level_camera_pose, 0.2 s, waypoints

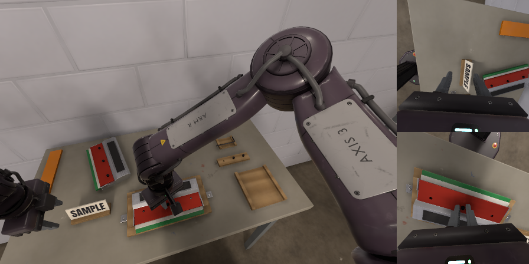R -101 576 234, 0 100 1, -77 0 -63, 14. L -395 504 172, -4 99 15, -28 -16 95, 50. Base. Camera 628, 0 72 70, 100 0 0
R475644308500600501423500437014 L401626293496599515472484595050 B500500500

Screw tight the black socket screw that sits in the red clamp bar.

R475644308500600500458500409014
